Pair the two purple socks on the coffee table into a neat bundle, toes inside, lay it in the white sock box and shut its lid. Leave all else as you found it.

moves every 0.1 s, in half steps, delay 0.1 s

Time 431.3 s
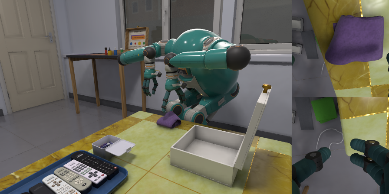C516 R506572526500600500432500426027t500478645i512522646m488521646e463525585 L534579480505600502425505434126t500575646i512426647m488426647e587515430

L474498461494478508500
L485500479498488504500
L494500492
hold
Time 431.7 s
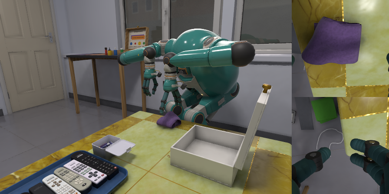C516 R506572526500600500432500426027t500478645i512522646m488521646e463525586 L530579475500600500433501426126t500575646i512426647m488426647e589513429

hold
L505528514
L509554524
L509568522
L505568514
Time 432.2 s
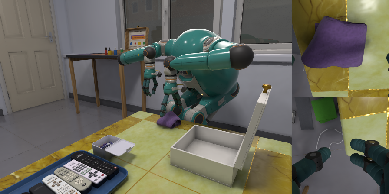C516 R506572526500600500432500426027t500478645i512522646m488521646e463525586 L531586478500600500432501426126t500575646i512426647m488426647e587519430

L502562508
L500552502
L500530500
hold
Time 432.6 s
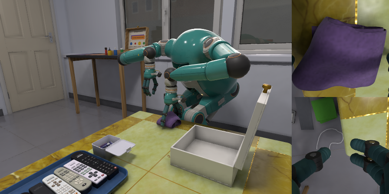C516 R506572526500600500432500426027t500478645i512522646m488521646e463525586 L532598479500600500433501426126t500575646i512426647m488426647e586525431

L500500500
hold
Lt500496500i500505500m500504500
Lt500488500i500512500m500512500
hold
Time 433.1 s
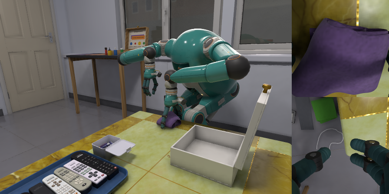C516 R506572526500600500432500426027t500478645i512522646m488521646e463525586 L532599479500600500433501426126t500572646i512429647m488429647e586526431

Lt500491499i500510499m500510499
Lt500493499i500510499m500510499
Lt500494500i500511500m500511500
Lt500494500i500512500m500512500
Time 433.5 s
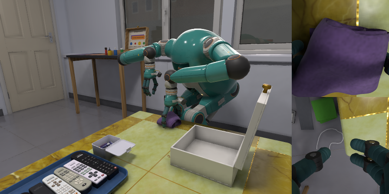C516 R506572526500600500432500426027t500478645i512522646m488521646e463525586 L532599479500600500433500426099t500560646i512444647m488444646e586526431

Lt500493500i500512500m500512500
Lt500492500i500512500m500512500
Lt500492500i500512500m500512500
Lt500491500i500512500m500512500
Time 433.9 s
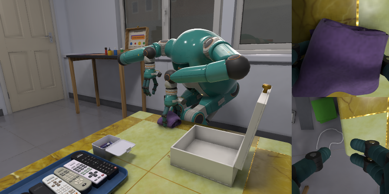C516 R506572526500600500432500426027t500478645i512522646m488521646e463525586 L532599479500600500433500426077t500552646i512458647m488458647e586526431

Lt500491500i500512500m500512500
Lt500491500i500512500m500512500
Lt500491500i500505500m500505500
Lt500489500i500505500m500505500
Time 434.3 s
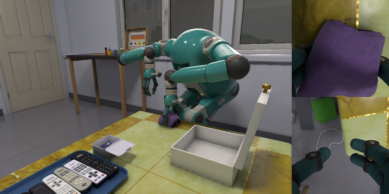C516 R506572526500600500432500426027t500478645i512522646m488521646e463525586 L532599479500600500433500426053t500542646i512472647m488471647e586525431

Lt500488500
Lt500492500i500501500m500501500
Lt500497499i500505499m500505499
Lt500496499i500508499m500508499
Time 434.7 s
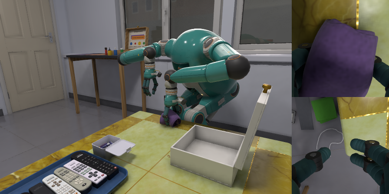C516 R506572526500600500432500426027t500478645i512522646m488521646e463525586 L532599479500600500433500426040t500531646i512474647m488473647e586525431

hold
Lt500496499
Lt500496499i500504499m500505499
Lm500503500
Lt500498500i500502500
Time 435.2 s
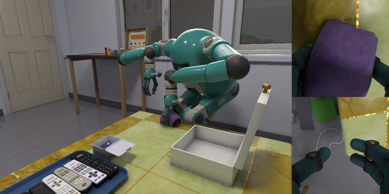C516 R506572526500600500432500426027t500478645i512522646m488521646e463525586 L532599479500600500433500426029t500528645i512482646m488481646e586525431

Lt500499500m500501500
L500494500t500500501
L500468500
L500436500e500460494
L500414500m500501500e500448494
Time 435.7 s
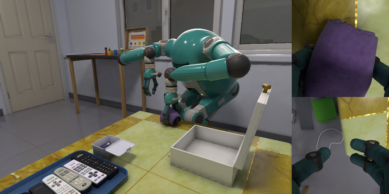C516 R506572526500600500432500426027t500478645i512522646m488521646e463525586 L532594479500600500433500426030t500529646i512482646m488481646e587524431

L500408500e502450496
L500414500500500500500e502458498
L500432500e500468500
L500462502
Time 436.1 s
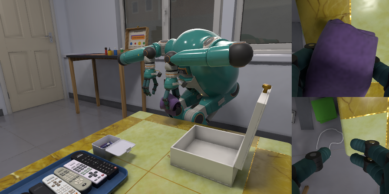C516 R506572526500600500432500426027t500478645i512522646m488521646e463525585 L532576479500600500433500426030t500528646i512482646m488481646e587514430

L500486500
hold
hold
hold
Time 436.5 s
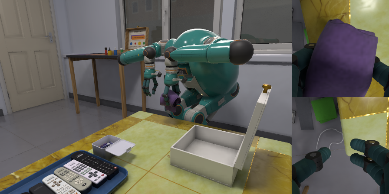C516 R506572526500600500432500426027t500478645i512522646m488521646e463525586 L532573479500600500433500426030t500528646i512482646m488481646e587511430

hold
hold
hold
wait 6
L511500468500498500500
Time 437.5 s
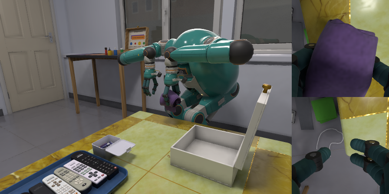C516 R506572526500600500432500426027t500478645i512522646m488521646e463525586 L532573479500600500433500426030t500528646i512482646m488481646e587511430

L521500431
L532500401500496500500
L536500385498494500500
L539498376498494500500
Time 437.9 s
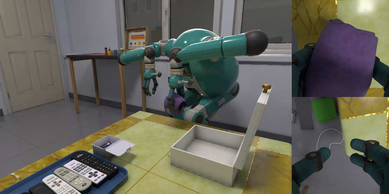C516 R506572526500600500432500426027t500478645i512522646m488521646e463525586 L537573463500600500434500424030t500528646i512482646m488481646e600504430

L539498374500494500500
L539498376500494500500
L539500374498494500500
L539500374498496500500
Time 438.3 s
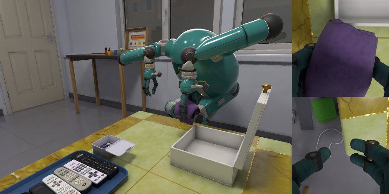C516 R506572526500600500432500426027t500478645i512522646m488521646e463525586 L545573437500600500438501421030t500528646i512482646m488481646e614490435

L539500376498496500500
L539502380498494500500
L538510386498494500500
L527536415
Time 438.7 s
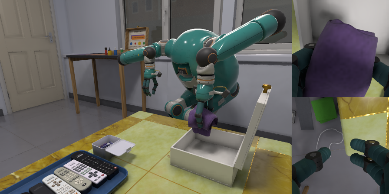C516 R506572526500600500432500426027t500478645i512522646m488521646e463525586 L553573410500600500441500419030t500528646i512482646m488481646e617486437

L516564449500498500500
L507578478
L502578494
L500572502
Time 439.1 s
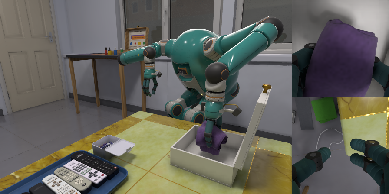C516 R506572526500600500432500426027t500478645i512522646m488521646e463525586 L556586400500600501442501418030t500528646i512482646m488481646e614493434

L500562502
L500536500
hold
L498500500
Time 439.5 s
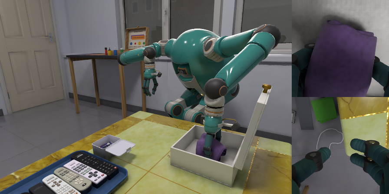C516 R506572526500600500432500426027t500478645i512522646m488521646e463525586 L557597400500600500442500418030t500528646i512482646m488481646e611499432

hold
Li500500501
Lt500508501i500490502m500490502
Lt500523502i500471503m500471503
Lt500532500i500459500m500460500
Lt500526498i500466498m500467498
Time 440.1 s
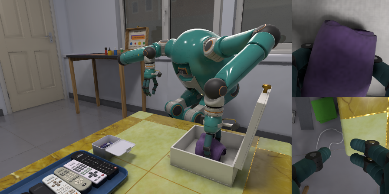C516 R506572526500600500432500426027t500478645i512522646m488521646e463525585 L556597400500600500442500418049t500537647i512472649m488471649e611499432

hold
hold
Lm500498499
hold
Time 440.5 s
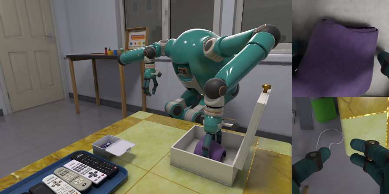C516 R506572526500600500432500426027t500478645i512522646m488521646e463525585 L556597400500600500442500418106t500562645i512439647m488439647e611499432

hold
L500494500
L500468500
L500436500
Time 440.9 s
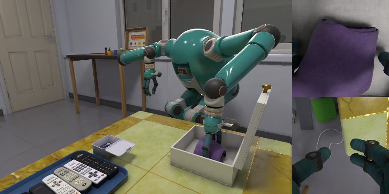C516 R506572526500600500432500426027t500478645i512522646m488521646e463525586 L556597400500600500442500418107t500563645i512438647m488438647e611499432

L500410500
L500400500
L500410500
L502432500
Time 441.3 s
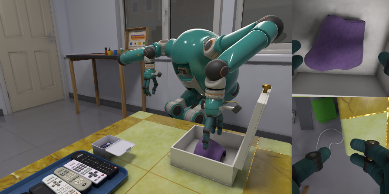C516 R506572526500600500432500426027t500478645i512522646m488521646e463525585 L556579400500600500442500418108t500563645i512438647m488438646e615490435

L500462500
hold
hold
hold
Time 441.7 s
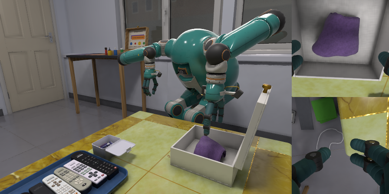C516 R506572526500600500432500426027t500478645i512522646m488521646e463525586 L556570401500600500442500418108t500563645i512438647m488438646e617486437

L492470506500500502500t500490500i500508500m500509500
L484436511502500504500t500486500i500512500m500512500
L482408513502500504500i500512500m500512500
L486394511504500504500i500512500m500512500
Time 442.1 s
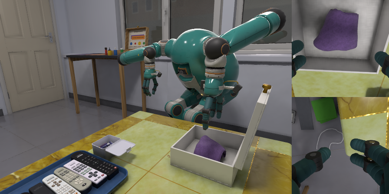C516 R506572526500600500432500426027t500478645i512522646m488521646e463525585 L555563402499600501442500418093t500555645i512445647m488445647e617485438

L510388494504500506500t500497500i500512500m500512500e517482513
L535392475504500506500t500497500i500512500m500512500
L557404460504500504500t500494500i500512500m500511500
L570414451504500504500t500492500i500505500m500505500
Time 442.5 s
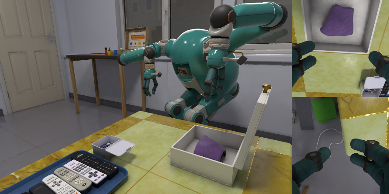C516 R506572526500600500432500426027t500478645i512522646m488521646e463525585 L556540401495600503443499418072t500548645i512459647m488460646e621480441

L576426447t500491500i500505500m500504500
L578436445502500502500i500501500m500501500
L578456445t500492499i500508499m500508499
L576476447t500497500i500501500m500501500
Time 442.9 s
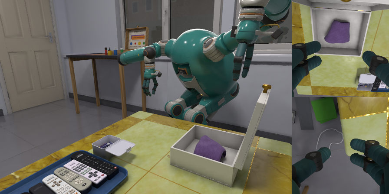C516 R506572526500600500432500426027t500478645i512522646m488521646e463525585 L572523389492600506443500418056t500539645i512466647m488466647e623477443

L566494455500500500500t500492499i500506499m500506499
L553502464t500499500i500498500m500498500
L529504479
L510502494t500502501m500497501
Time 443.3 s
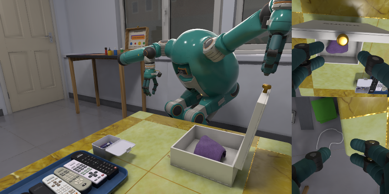C516 R506572526500600500432500426027t500478645i512522646m488521646e463525585 L586520380491599506442500418045t500532645i512470646m488470646e622478442

hold
hold
hold
hold
L492516496t500495500i500504501m500505500
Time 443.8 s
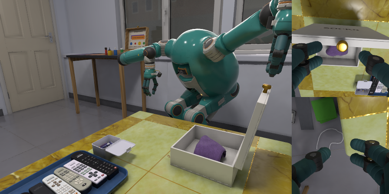C516 R506572526500600500432500426027t500478645i512522646m488521646e463525585 L587520379491599506442500418050t500534646i512467646m488467647e622478442

L486530495
L486538497t500495500i500505500m500505500
L494536502t500495500i500506500m500506500
L498528502t500495500i500506500m500505500
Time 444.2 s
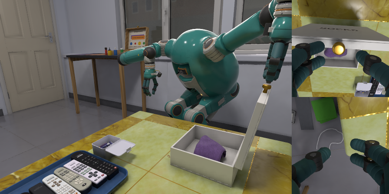C516 R506572526500600500432500426027t500478645i512522646m488521646e463525585 L585527378491599506442500418041t500529646i512472647m488472647e622479442

L498518500t500495500i500505500m500506500
L498510500t500495500i500506500m500506500
L500506500t500495500i500506500m500506500
L500502500t500495500i500506500m500506500
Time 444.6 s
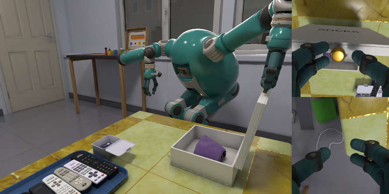C516 R506572526500600500432500426027t500478645i512522646m488521646e463525585 L585530379491599506442500418027t500523646i512478647m488479647e622479442

Lt500495500i500506500m500506500
Lt500495500i500506500m500506500
L500500500t500495500i500506500m500501500
L500502500t500495500i500506500m500500499
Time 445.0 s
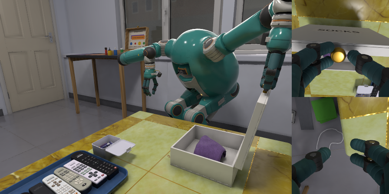C516 R506572526500600500432500426027t500478645i512522646m488521646e463525585 L585530379491599506443500418017t500518646i512484647m488483647e622479442

Lt500495500i500501499
Lt500498499i500503499m500505499
Lt500495497i500506497m500508498
Lt500492496i500509497m500510497
Lt500493497i500507497m500508498
L496500500t500495498i500505498m500506498
L484498511496500494500
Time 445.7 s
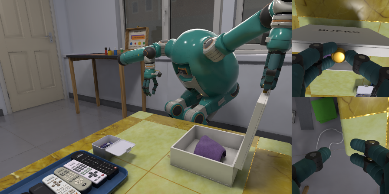C516 R506572526500600500432500426027t500478645i512522646m488521646e463525585 L585531379491599506443500418011t500515645i512488647m488485647e622479442

L467496523492500488500e506494504
L445496536489500482500t500493497
L430498547485500479500t500493498
L418508557483500475500t500493497i500505498m500506498
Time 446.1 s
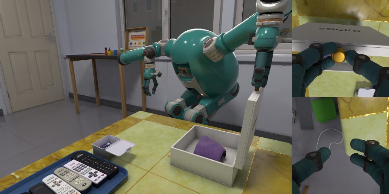C516 R506571526500600500432499426027t500478645i512522646m488521646e463525585 L578530383499600501442500418011t500515645i512488646m488485647e623478442

L412518561481500473500t500493497i500506498m500507498
L412530561481500471500t500492497m500508498
L418538557483500473500
L436540542485498479500
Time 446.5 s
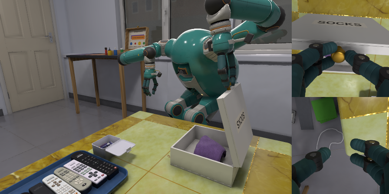C516 R506572526500600500432500426027t500478645i512522646m488521646e463525585 L561532396519597486442500418011t500514645i512488646m488485647e616484437

L453534530487498484500m500508497e445552478
L461532524489500486500e454520490
Re500500500 L463534523491500486500e454502494
Re500500500 L459544528489500482500e444498494
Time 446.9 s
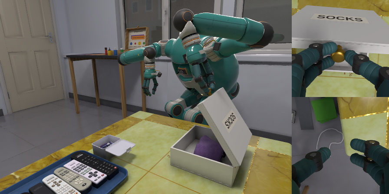C516 R506572526500600500432500426027t500478645i512522646m488521646e463525585 L549540404533591476443499418010t500514645i512488646m488485647e601497431

Re500500500 L453556532487500478500e428500497
Re500500500 L449566534485500477500e414506499
L451578534481500473500e406518504
L453590532479500471500e398530510
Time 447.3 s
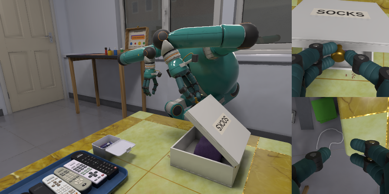C516 R506572526500600500432500426027t500478645i512522646m488521646e463525585 L540550410545583468443500418010t500514645i512488646m488485647e588498430

L461592528481500473500e399534518
L471590521483500475500e407536524
L479584517485500479500e417532527
L486572511487500482500e431528527
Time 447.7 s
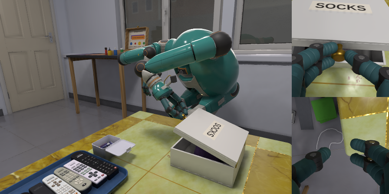C516 R506571526499600500432499426027t500478645i512522646m488521646e463525585 L532568416561567457442500418010t500514645i512488646m488485647e566505434

L492554506489500486500e447520524
L496538504494500490500e461514520
L498526502496500494500e474508513
L500514500t500494498i500502500e486504507
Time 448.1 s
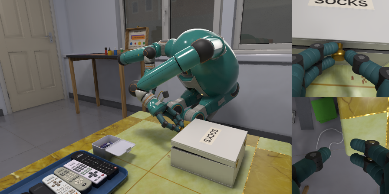C516 R506572526500600500432500426027t500478645i512522646m488521646e463525585 L530580417568556452443500418010t500514645i512489646m488485647e554510439

L500506500t500495498e494500502
L500500500500500500500i500501500m500507497
hold
hold
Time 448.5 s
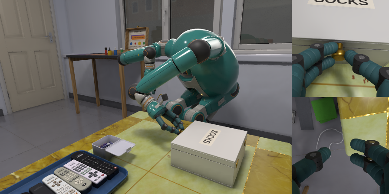C516 R506572526500600500432500426027t500478645i512522646m488521646e463525585 L529582418569554452443500418010t500514645i512489646m488485647e552510440

hold
Lt500496498m500506498
Lt500498499i500501500m500502499
Lt500501500i500499500m500499500
Lt500502500i500498500m500498500e496494502
Lt500503500i500496500m500497500
Lt500504500i500495500m500496500
Lt500510500i500488500m500490499
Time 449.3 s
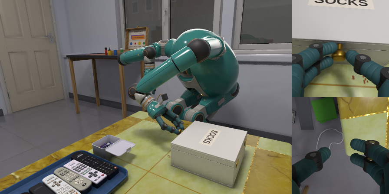C516 R506572526500600500432500426027t500478645i512522646m488521646e463525585 L529582417569554452443500418015t500516645i512487646m488482647e551509441

Lt500514500i500484500m500487499
Lm500490500
hold
Lt500503500
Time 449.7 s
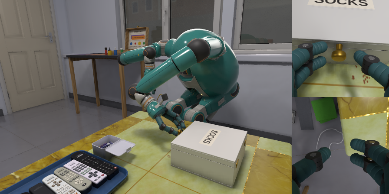C516 R506572526500600500432500426027t500478645i512522646m488521646e463525585 L529582417569554452443500418040t500529645i512472646m488471646e551509441

hold
hold
hold
L498500500e494492504
L496498502e490488506
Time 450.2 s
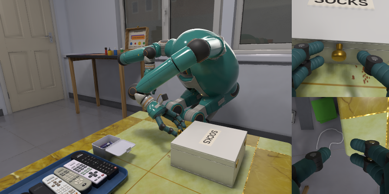C516 R506572526500600500432500426027t500478645i512522646m488521646e463525585 L530582417569554452443500418046t500532645i512469646m488469647e551509441

L492494506e490488506
L479482517e480482513
L461466528e465474523
L453444532e461460530
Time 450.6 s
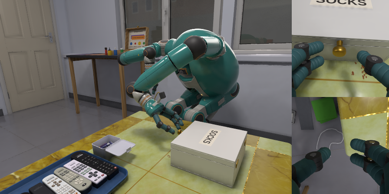C516 R506572526500600500432500426027t500478645i512522646m488521646e463525585 L526579420569554452443500418046t500532645i512469646m488469647e548506443

L455426532e469448529
L467422523e479442525
L479432515
L490458506
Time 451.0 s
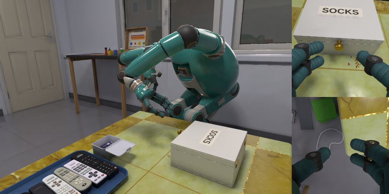C516 R506572526500600500432500426027t500478645i512522646m488521646e463525585 L518564426568554452442500418046t500532645i512469646m488469647e542496448

hold
hold
hold
hold
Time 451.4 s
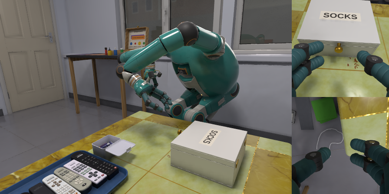C516 R506572526500600500432500426027t500478645i512522646m488521646e463525585 L517561426569554452443500418046t500532645i512469646m488469647e542493449

hold
L500500500
hold
hold
